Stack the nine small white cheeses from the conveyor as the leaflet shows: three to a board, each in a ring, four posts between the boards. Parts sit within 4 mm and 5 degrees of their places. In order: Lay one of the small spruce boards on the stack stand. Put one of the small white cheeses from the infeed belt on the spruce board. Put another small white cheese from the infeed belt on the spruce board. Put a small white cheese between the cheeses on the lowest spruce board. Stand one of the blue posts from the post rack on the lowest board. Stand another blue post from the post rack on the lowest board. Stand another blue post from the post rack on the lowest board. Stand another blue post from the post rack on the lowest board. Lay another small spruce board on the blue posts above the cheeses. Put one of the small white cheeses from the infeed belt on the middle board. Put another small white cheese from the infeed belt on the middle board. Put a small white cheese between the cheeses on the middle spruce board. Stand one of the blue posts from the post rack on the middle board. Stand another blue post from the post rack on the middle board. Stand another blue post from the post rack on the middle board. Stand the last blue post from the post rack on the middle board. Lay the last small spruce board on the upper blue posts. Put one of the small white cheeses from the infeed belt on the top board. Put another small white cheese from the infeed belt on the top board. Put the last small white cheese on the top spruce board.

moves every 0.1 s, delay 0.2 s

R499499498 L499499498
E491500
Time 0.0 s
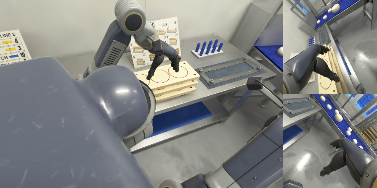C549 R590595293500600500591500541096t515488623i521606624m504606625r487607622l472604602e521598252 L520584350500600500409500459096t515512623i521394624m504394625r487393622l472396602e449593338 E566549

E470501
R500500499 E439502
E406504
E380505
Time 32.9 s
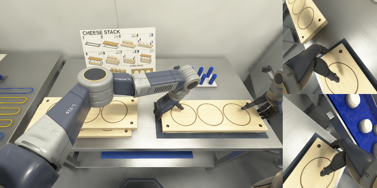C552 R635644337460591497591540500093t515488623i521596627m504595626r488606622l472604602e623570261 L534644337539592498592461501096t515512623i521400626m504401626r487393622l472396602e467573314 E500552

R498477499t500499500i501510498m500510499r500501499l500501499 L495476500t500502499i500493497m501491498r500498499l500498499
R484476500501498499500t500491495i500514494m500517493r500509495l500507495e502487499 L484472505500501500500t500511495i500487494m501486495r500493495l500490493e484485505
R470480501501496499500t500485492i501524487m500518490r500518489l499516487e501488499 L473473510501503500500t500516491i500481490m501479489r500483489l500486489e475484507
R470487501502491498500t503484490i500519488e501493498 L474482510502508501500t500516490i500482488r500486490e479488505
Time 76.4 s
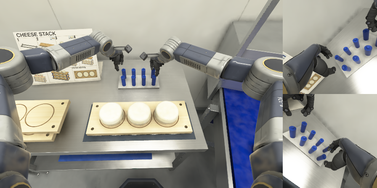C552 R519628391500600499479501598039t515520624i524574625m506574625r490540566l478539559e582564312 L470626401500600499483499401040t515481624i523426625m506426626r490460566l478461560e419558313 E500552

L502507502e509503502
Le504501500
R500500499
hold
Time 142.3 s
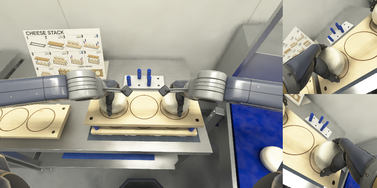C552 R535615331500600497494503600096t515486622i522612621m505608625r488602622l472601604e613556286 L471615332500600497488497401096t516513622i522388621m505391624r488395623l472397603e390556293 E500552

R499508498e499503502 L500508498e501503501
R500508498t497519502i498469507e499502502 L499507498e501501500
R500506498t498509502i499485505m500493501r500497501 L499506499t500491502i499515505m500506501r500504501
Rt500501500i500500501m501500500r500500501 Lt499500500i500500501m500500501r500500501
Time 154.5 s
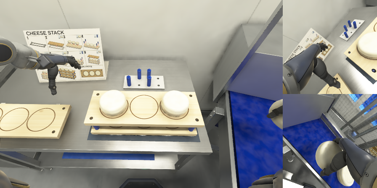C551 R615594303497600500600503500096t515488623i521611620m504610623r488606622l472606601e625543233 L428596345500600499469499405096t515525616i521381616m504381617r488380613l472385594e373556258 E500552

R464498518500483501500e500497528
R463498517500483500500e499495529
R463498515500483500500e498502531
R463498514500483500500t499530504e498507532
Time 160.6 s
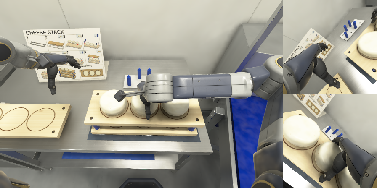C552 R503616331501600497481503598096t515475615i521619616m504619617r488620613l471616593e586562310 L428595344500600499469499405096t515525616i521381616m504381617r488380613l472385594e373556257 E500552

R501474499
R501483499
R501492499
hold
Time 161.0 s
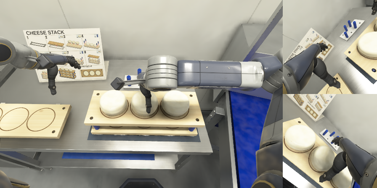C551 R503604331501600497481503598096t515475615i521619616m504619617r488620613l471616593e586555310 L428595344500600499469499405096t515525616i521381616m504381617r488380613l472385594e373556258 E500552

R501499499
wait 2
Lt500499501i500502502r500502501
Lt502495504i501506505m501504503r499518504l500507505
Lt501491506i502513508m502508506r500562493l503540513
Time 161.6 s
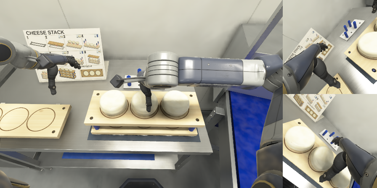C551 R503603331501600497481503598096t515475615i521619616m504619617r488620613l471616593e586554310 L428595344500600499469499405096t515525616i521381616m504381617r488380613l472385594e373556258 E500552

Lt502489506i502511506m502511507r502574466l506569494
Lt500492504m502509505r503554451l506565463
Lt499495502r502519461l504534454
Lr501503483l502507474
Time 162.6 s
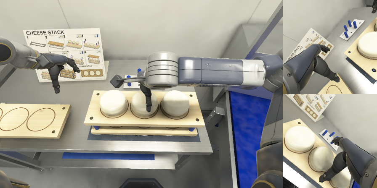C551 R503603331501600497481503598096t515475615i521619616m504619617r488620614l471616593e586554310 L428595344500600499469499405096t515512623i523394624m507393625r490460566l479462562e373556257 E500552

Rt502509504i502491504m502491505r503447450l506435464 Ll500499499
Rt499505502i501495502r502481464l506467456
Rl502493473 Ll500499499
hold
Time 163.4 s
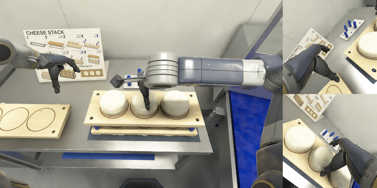C551 R503603331501600497481503598096t515487623i524606624m506607625r490540570l479539563e586554310 L428595344500600499469499405096t515512623i523394624m507393625r490460566l478461560e373556257 E500552

R506497533t500509500i500488500m500490500e505499497 L525513521500504500500t500487500i500512500m500512500e507500532
R507498543501499501500t500512500i500490499m500489499e504503498 L533517528500505500500t499488500i500512500m500512500
R507499547t500511500i500490500m500488500e503504499 L536518530500506501500t499487500i500512500m500512500
R508499547501499501500t500511500i500488500m500488500e498503501 L536518530501506501500t500487500i500510500m500512500
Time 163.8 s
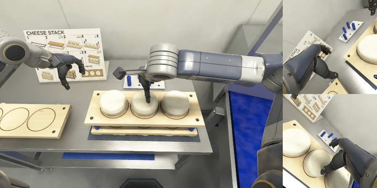C551 R504602340501600497481504598090t515494625i524597626m506601625r490540566l479539560e588554310 L435599350500600500465500406075t516499624i523411625m507407625r490460566l478461560e376557266 E500552

R507499547502499500500t500512500i500488500m500488500 L536517529501505500500t500490500i500505500m500511500
R507499546502499500500t500511500i500489500m500488500 L536517529501505499500t500497500i500503500m500505500
R506499546t500510500i500495500m500490500 L536518529501506500500t500498500m500503500
R507500547501499501500t500502500i500496500m500495500e486504507 L536518530501506500500i500502500e531510535
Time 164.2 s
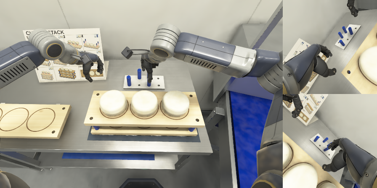C552 R507602362501600498480503598059t515509625i524581625m506585625r490540566l479539560e587556310 L451608364500600499456499410046t515484624i523424625m507422625r490460566l478461560e384560284 E500552

R506504547502498501500t500502500m500497500e483504507 L536518530501506500500t501491499i500506499m500505499r500500498l501500498e533510532
R506508546t500502500i500497500m500498500e480507508 L535519529501507500500t500498500i500501500m500501500r500499500l501500500e535513529
R506515543502499500500t500513498i499493499m500493499r500501498l500501498e477512507 L531518526501507500500i500498500r500500501e534512525
R505522540t500503500i500498500m500499500r500501500l501500500e475515507 L526516522501506500500l500500501
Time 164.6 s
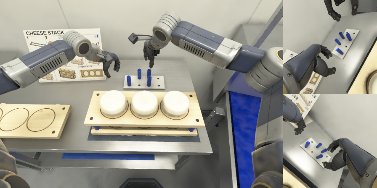C552 R510603383500600498478502597044t515516625i524575625m506576625r490540566l479539560e581558313 L467616378500600500448499414039t515480624i523427625m507426625r490460565l479461559e398565300 E500552

R503531532t500499500i500502500m500501500l500500501e476518505 L522515518t500502500
R502537523r500500501e477520504 L518515515501501499500
R501538513e483520501 L512514509
R500533505 L506511503501500500500
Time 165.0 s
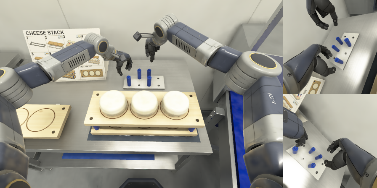C552 R512613401500600499477501597035t515522624i524572625m506573625r490541566l479539559e570563316 L479624388499600500441499419040t515480624i523426625m507426625r490460566l479461560e411569309 E500552

R499525500 L502506499
R499515499
R500507499 L499499499
hold
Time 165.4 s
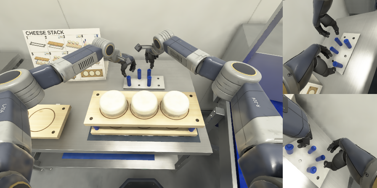C552 R512628405500600500477500597039t515519624i524574625m506574625r490540566l478539560e565571316 L482629391500600500441500419040t515481624i523425625m507426625r490460566l479461560e416572310 E500552

R500499498
hold
R500498498
R500494498500499501500 L499495499
R499491498 L499492499
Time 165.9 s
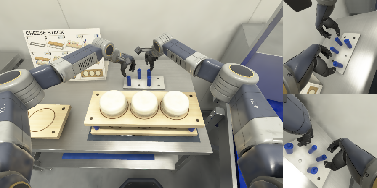C552 R512630406500600500477500597039t515519624i524574625m506574625r490540566l478539560e565572316 L482629391500600500441500419040t515481624i523425625m507426625r490460566l479461560e416572310 E500552

R500497499 L499498499
R500505499 L500505499
R500506498 L500505499499500500500
hold
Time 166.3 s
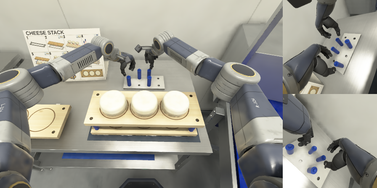C552 R512628406499600500476500597040t515519624i524574625m506574625r490540566l478539560e565572316 L482628391500600501441500419040t515481624i523425625m507426625r490460566l479461560e416572310 E500552

hold
hold
hold
R500506499 L500507499
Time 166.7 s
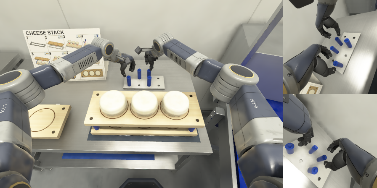C552 R512630406499600500476500597040t515519624i524574625m506574625r490540566l478539560e565572316 L482630391500600499441500419040t515481624i523425625m507426625r490460566l479461560e416573310 E500552

R500515499500500499500 L500515499501500500500
R500520499 L501520499
R501521499 L500520499
R501517499 L500517499
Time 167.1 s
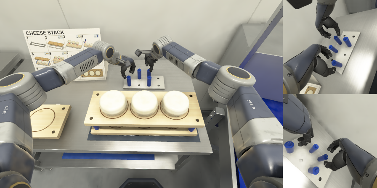C552 R512634406500600500476500597040t515519624i524574625m506574625r490540566l478539560e564574316 L482634391500600500441500419040t515481624i523425625m507426625r490460566l479461560e416575310 E500552

R501512499 L500512499e505504501
R500505498 L501506498
R500501498
hold
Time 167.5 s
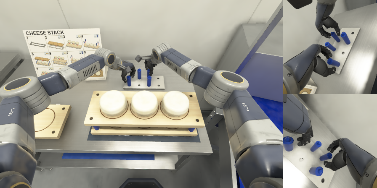C552 R512641406500600500476500597040t515519624i524574625m506574625r490540566l478539560e562578315 L482641391500600500441500419040t515481624i523425625m507426625r490460566l479461560e418578310 E500552

Rt500505500i500496500m500496500 L500499499t500496500i500504500m500504500
Rt500513500i500488500m500489500 Lt500488500i500511500m500512500
Ri500488500m500489500 Lt500488500i500511500m500512500
Rt500505500i500494500m500495500 Lt500489500i500511500m500510500
Rt500504499i500498499m500499499r500500499l501500499 Lt500497499i500502499m500502499r500500499l500500499
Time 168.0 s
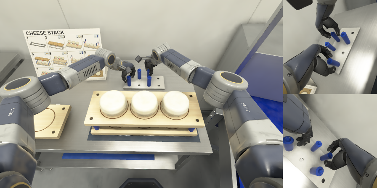C552 R512641406500600500476500597030t515524624i524570626m506570625r490540566l478539560e562578315 L482641392500600500441500419032t515477624i523430625m507431625r490460566l479461560e418578310 E500552

Rt501509497i499497498m500497498r500500497l501500497 Lt501493497i500502498m499502498r500500498l500500498
Rt501514496i499494498m500495498 Lt501487495i499504498m499504497r500500497l501500497
Rt501512496r500500497l501500497 Lr500500497
Ri499493498m499494498r500500497l501500497 Lt501489497i499506499m500506498r500500497l501499497
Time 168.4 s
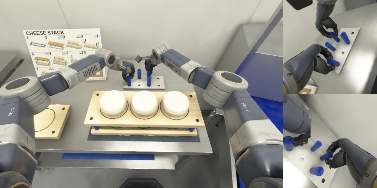C552 R512641406500600500476500597018t515531624i524564625m506564624r490540565l479539559e562578315 L482641392500600500441500419019t515470624i524436625m506437625r490460565l478461559e418578310 E500552

Li499507498r500500497
R501498498r500500497l500500498 L500498498r500500497l500500498
R501493498l500500498 L500493499r500500497l500500498
R500487498r500501497l500500498 L500488499
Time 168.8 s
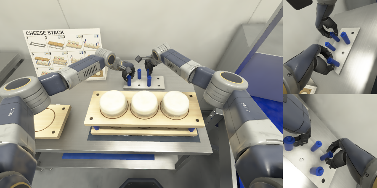C552 R512641406500600500476500597017t515532624i524564625m506563624r490540561l479539555e562578315 L482641391500600500441500419017t515469623i523436625m506437625r490460561l479460555e418578310 E500552

R500482498e501489503 L501482498r500499497l500499498
R500480498r500501498l500501498 L501480498
R501482498 L500482499
R501487498 L500487499r500499499l500499498
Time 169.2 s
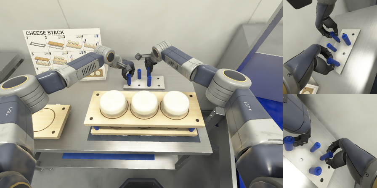C552 R512638406500600500476500597017t515532624i524564625m506563624r490541559l479539553e563575315 L482638391500600500441500419017t515469623i523437625m506438625r490460559l479460554e417576310 E500552

R500493499r499501499l500501499 L500493499
hold
L500499498r499498499
Rr500501499l500501500
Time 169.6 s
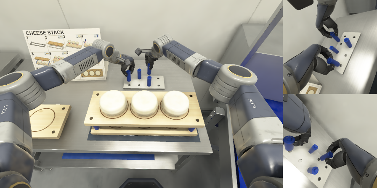C552 R512631406500600500476500597017t515532624i524564625m506563624r490541557l478541551e564573316 L482631392500600500441500419017t515469623i523437625m506438625r490459557l478458551e416574310 E500552

R501497497 L500497498
R504489493 L498490496
R509480488 L494482491
R517475477 L488475481500497500500e479485491
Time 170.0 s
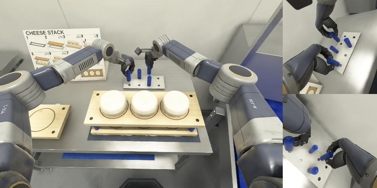C552 R512630405500600500476500597017t515532624i524564625m506563624r490543556l478542551e564572316 L482630391500600500441500419017t515469623i523437625m506438625r490457556l478458551e416574310 E500552

R523473466501501500500 L482470472500494500500e470481485
R528474461501502500500 L477471467501491500500e466481480
R530478459e544490480 L475474464500489499500e467482477
R530481459500501500500e541490477 L474476464500489499500
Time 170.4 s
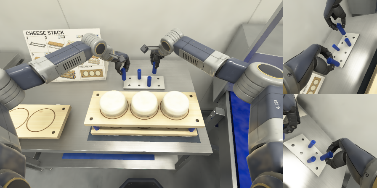C552 R520620394500600502477498597017t515532624i524564625m506563624r490543556l478542551e579568312 L475619382500600501446501416017t515469623i523437625m506438625r490457556l478458551e406568306 E500552

R530482458500501500500e540492473 L474478464500489500500
R530483458500501500500e537493471 L474479463500489500500
R530482458499502500500 L475479464500489499500
R530482458 L477482467500488499500
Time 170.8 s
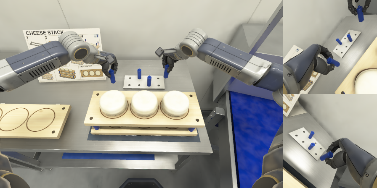C552 R534611377500600503479497598017t515532624i524564625m506563624r490543556l478542551e599564301 L463609367501600502461502408017t515469623i523437625m506438625r490457556l478458551e392559294 E500552

R530483459500501500500 L479486470499489500500
R529485461501501500500e525495463 L481490474499493500500
R527488464500501500500e521494464 L484494478
R522492469e518496467 L491502486
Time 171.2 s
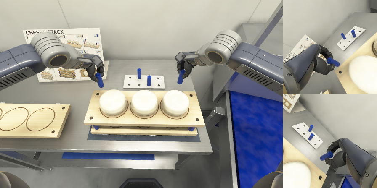C552 R547603359500600504481496598017t515532624i524564625m506563624r490543556l478542551e614562286 L453602353501600503477503403017t515469623i523437625m506438625r490457556l478458551e382555282 E500552

R518497475 L497509494
R511503485 L499506499
R505508493
R502507497
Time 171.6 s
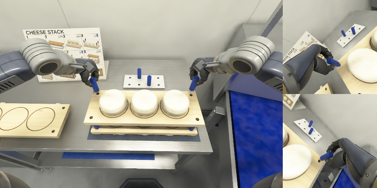C551 R556600347500600504482496598017t515532624i524564625m506563624r490543556l478542551e622560271 L450603348501600503478503403017t515469623i523437625m506438625r490457556l478458551e379555275 E500552

hold
Lt500489497
L500499499
hold
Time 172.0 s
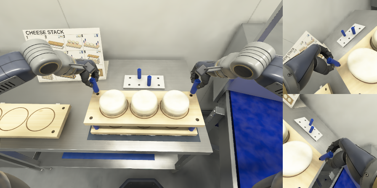C551 R557603346500600504482497598017t515532624i524564625m506563624r490543556l478542551e623562268 L450603348501600502478503402017t515469623i523437625m506438625r490457556l478458551e379555275 E500552

hold
hold
R499500499
hold
hold
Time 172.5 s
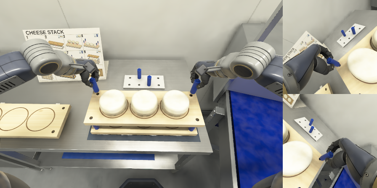C551 R557603346500600503482497598017t515532624i524564625m506563624r490543556l478542551e623562268 L450603348501600502478503402017t514469623i523437625m506438625r490457556l478458551e379555275 E500552

R500499499
hold
R500502500t500511497i499493498m501494498 L500502499
R500507500 L499507500e500503501
R500510500 L499510500e500504501
R501509500 L500510499e500505501
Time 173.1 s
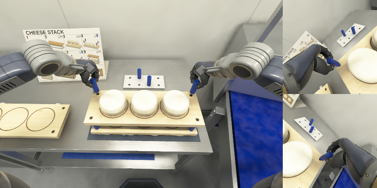C551 R557604346500600504482497598017t515532624i524564625m506563624r490543556l478542551e623562269 L450603349501600503478503402017t514469623i523437625m506438625r490457556l478458551e379556275 E500552

R501508499t500507498i499496499m499496498 L500509499e500506501
R500507499 L500508499e500504501
R500505499t501507498 L500505499
R500502499
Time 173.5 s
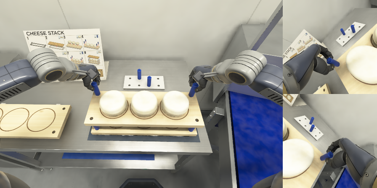C551 R557609346500600503482497598017t514531624i524563625m506563624r490543556l478542551e623565268 L449610349501600502478503402017t514469623i523437625m506438625r490457556l478458551e379559275 E500552

L500500499
hold
hold
Rt500504499i500498499m500498499 Lt501494499i499503499m500503499
Rt499500500i500499500m500500501 Lt501500500i500500501m500501500
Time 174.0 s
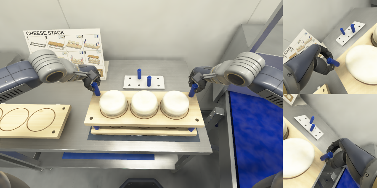C551 R557610346500600504482497598017t514531624i523563625m506563624r490543556l478542551e623566268 L449610349501600503478503402017t514469623i523437625m506438625r490457556l478458551e379559275 E500552

Rt500499500i500502500m500502500 Lt500501500i500498500m500498500
Rt500497500i500503500m500503500 Lt500502500i500497500m500497500
Rt500496500i500504500m500504500 Lt500503500i500496500m500496500
Rt501495500i500504500m500504500r500499502l500499501 Lt500505500i500495500m500494500r500501502l500501501
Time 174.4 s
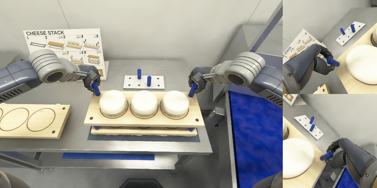C551 R557610346500600504482497598020t514529624i524565625m506564624r490543556l478542551e623566268 L449610349501600503478503402020t515471624i523435625m506436625r490457556l478458551e379559275 E500552

Ri500504500m500504500r500497503l501497503 Lr501503503l501502505
Rt501497500r500498506l500499504 Lt500503500r500502506l500501504
Rm500502501r500499504l501499503 Lr500501504l501502504
Rr500500503l500501504 Ll501501504
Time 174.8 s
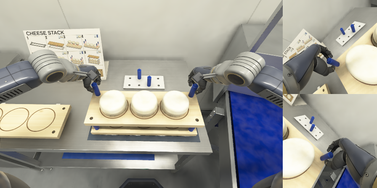C551 R557610346500600503482497598030t515524624i524569625m506569624r490540558l478540553e623566268 L449610349501600502478503402030t514476624i523430625m506430625r490459558l478460553e379559275 E500552

R500494499i500501501r500500502l501499504 L500495499m500499501r500500502l501501504
R500484499r500500502l501499504 L500487499t501501501r500500502
R494479504t500496500i500504500m500504500r500500502 L496478498i500499500r500500502
R484481514r500500502 L488471496r500500502l500500501
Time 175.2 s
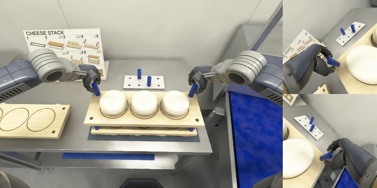C551 R557609346500600504482497598033t515523624i524571625m506571625r490540562l478540557e623566268 L449610349501600503478503402032t514476624i523430625m506430625r490460562l479461558e379559275 E500552

R476492523r500500502 L478474494500502500500t500504500i500496501m500497500r500500502e493488480
R469506530500499500500 L467483493499505500500r500500502e491494472
R466515533499498500500 L464490492498506501500i500497500
R466518532499498500500e472506538 L468494492499505501500t500501500
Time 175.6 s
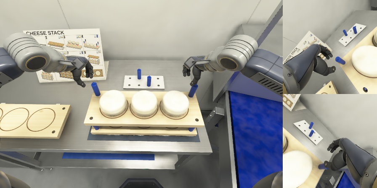C551 R549603354500600503482497598040t515519624i524574625m506575625r490540565l479539559e619562278 L442598347501600502476503403037t515479625i523427626m506427626r490460565l478461559e376554270 E500552

R467518532500498500500e471506534 L476497494499504500500
R467519532500498501500e468509532 L484498495
R467520532500498501500e465510530 L491498497500501500500
R468520532500498500500e464509527
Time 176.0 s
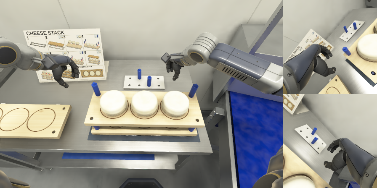C551 R534611369500600501478499598040t515519624i524575625m506575625r490540566l479539559e607564295 L430596345501600501469501405040t515481625i523426625m506426626r490460566l479461560e374555258 E500552

R470519530500498500500e463509524
R474519526500498500500e466510519
R478517522e470509514 L501499498
R482517518e473509511
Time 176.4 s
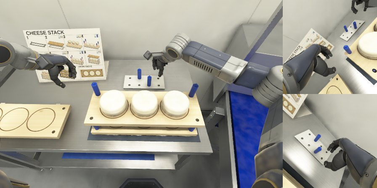C552 R520620383500600499475501597040t515519624i524575625m506575625r490540566l479539559e591567307 L428596344501600501468501405040t515481625i523426625m506426626r490460566l479461560e373556256 E500552

R487516513e480507507
R494514507
R498509502
R500504500
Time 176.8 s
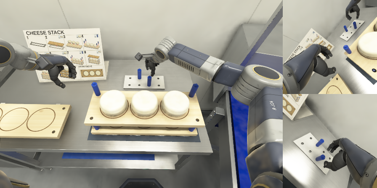C552 R512627391500600500474500597040t515519624i524575625m506575625r490540566l479539559e579570313 L428596344501600501468501405040t515481625i523425625m506426626r490460566l479461560e373556256 E500552

hold
hold
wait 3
R502498498 L502499499
hold
